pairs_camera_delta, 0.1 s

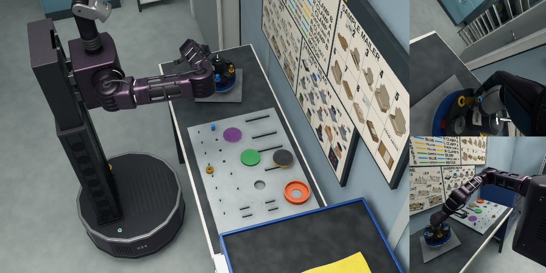R -1 -306 2080, 39 55 73, -2 -79 61, 3, tips 13 28 105, 13 50 106, 6 37 54, -9 35 48, -18 35 44. Base. Camera 1577, -7 -62 -78

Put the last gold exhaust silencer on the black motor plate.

position x=+0 y=+1 z=+2 rotation rx=+0.0 ry=+0.2 rz=-0.1 grip=-2 thumb thumb_x=+0 thumb_y=+8 thumb_z=-2 index index_x=+1 index_y=-8 index_z=-2 middle middle_x=+0 middle_y=+0 middle_z=+0 ring ring_x=+0 ring_y=+0 ring_z=+0 little little_x=+0 little_y=+0 little_z=+0 | base forward=+0 left=+0 turn_left=+0.0
